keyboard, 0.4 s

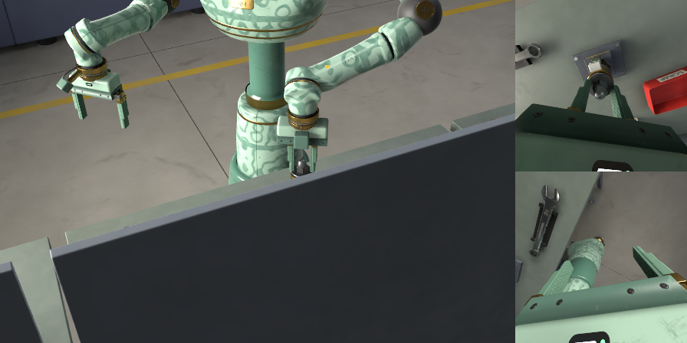R -403 836 1291, 0 100 0, -92 0 38, 110. L 72 902 1166, 0 100 0, 99 0 -14, 36. Base. Camera 1927, -2 62 79, 100 4 0

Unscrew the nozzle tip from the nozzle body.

L> e40
